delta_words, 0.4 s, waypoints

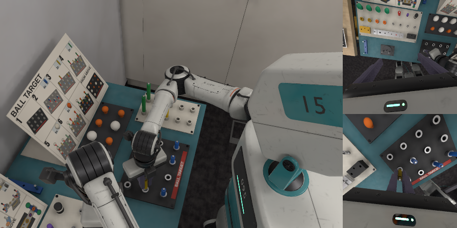R -30 1023 474, 0 100 0, 86 0 51, 15. L -105 733 251, 0 100 0, -4 0 100, 128. Camera 1949, 5 80 60, 100 -6 0

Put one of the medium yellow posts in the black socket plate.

R down 10 close 14 L right 0
